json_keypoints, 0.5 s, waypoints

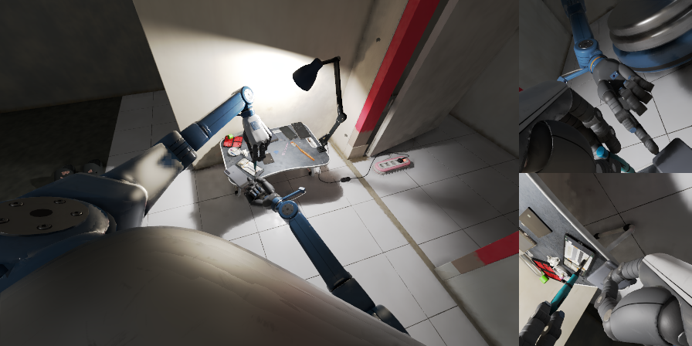R 654 373 364, 32 87 38, 13 35 -93, 0, tips 46 111 135, 41 156 173, 7 57 91, -14 54 83, -31 53 78. L 745 400 388, -4 -3 -100, 50 87 -5, 5, tips 22 -54 177, 34 -80 178, 8 -81 178, -14 -61 79, -32 -60 72. Camera 124 39 1115, 57 30 -76, 47 -88 0
{"right": {"points": [616.0, 268.1, 318.5, 652.5, 369.2, 372.8, 655.1, 376.2, 354.3], "thumb": [46.4, 110.8, 134.5], "index": [40.9, 156.1, 172.8], "middle": [7.5, 57.3, 90.5], "ring": [-14.0, 53.6, 83.3], "little": [-31.2, 52.8, 77.6]}, "left": {"points": [749.5, 403.6, 507.6, 751.1, 410.5, 387.1, 738.8, 389.2, 388.3], "thumb": [21.5, -54.5, 176.7], "index": [34.4, -80.4, 178.0], "middle": [8.4, -80.6, 177.5], "ring": [-14.2, -61.2, 79.4], "little": [-31.5, -59.8, 72.3]}}

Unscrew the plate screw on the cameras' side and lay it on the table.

{"right": {"points": [616.0, 268.0, 318.5, 652.6, 369.0, 372.8, 655.1, 376.1, 354.3], "thumb": [46.3, 111.7, 134.7], "index": [40.9, 156.5, 172.3], "middle": [7.5, 57.3, 90.4], "ring": [-14.1, 53.7, 83.2], "little": [-30.9, 52.9, 77.4]}, "left": {"points": [748.0, 404.4, 505.4, 748.4, 409.1, 385.1, 738.4, 391.8, 386.1], "thumb": [22.6, -68.5, 172.5], "index": [32.0, -72.6, 174.9], "middle": [8.2, -73.0, 174.5], "ring": [-14.4, -61.5, 79.1], "little": [-31.0, -59.9, 72.4]}}
